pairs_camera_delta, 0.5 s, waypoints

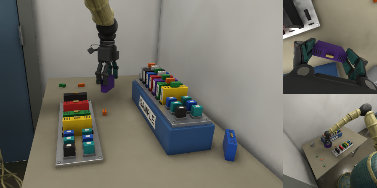R -151 -67 1065, -4 93 37, 31 -34 89, 89. Base. Camera 435, 5 -93 -37

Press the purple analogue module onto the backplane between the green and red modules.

position x=-22 y=-4 z=-76 rotation rx=+1.9 ry=-32.8 rz=-12.7 grip=-10 | base forward=+0 left=+0 turn_left=+0.0
